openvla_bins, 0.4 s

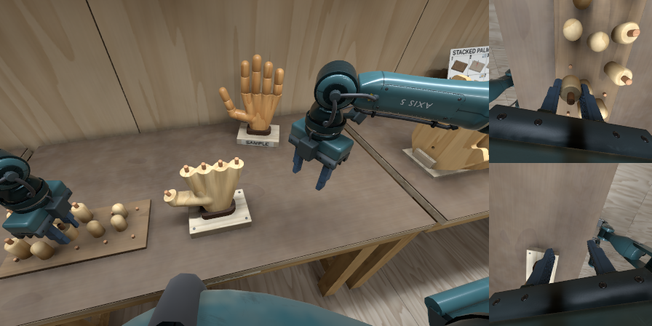R 145 28 487, 0 73 69, 63 53 -57, 56. L -415 161 507, -1 73 69, -5 -69 72, 30. Base. Camera 557, 0 -73 -69

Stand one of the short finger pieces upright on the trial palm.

128 128 128 128 128 128 129 181 81 104 129 124 123 0 128 128 128
